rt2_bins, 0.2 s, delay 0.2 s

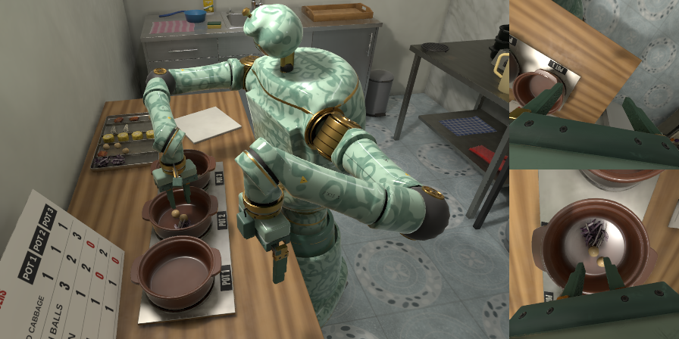R 465 24 98, 0 0 -100, 100 7 0, 35. L 400 421 253, 0 0 -100, 0 100 0, 110. Base. Camera 613 823 794, -35 -72 -60, -89 45 -1

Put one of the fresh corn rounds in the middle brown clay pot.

0 130 94 131 127 129 112 134 128 128 128 128 128 128 0 128 128 128
